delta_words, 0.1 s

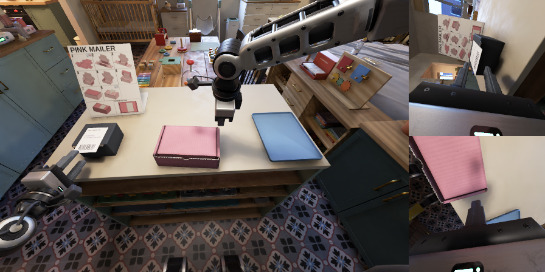R 54 329 350, 1 99 17, 5 -17 98, 0. L -395 391 247, -6 21 98, 1 98 -21, 34. Base. Camera 476, 0 75 66, 100 0 0

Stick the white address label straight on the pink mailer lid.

L left 1 down 3 away 10 tipaway 0 close 3 B500500500
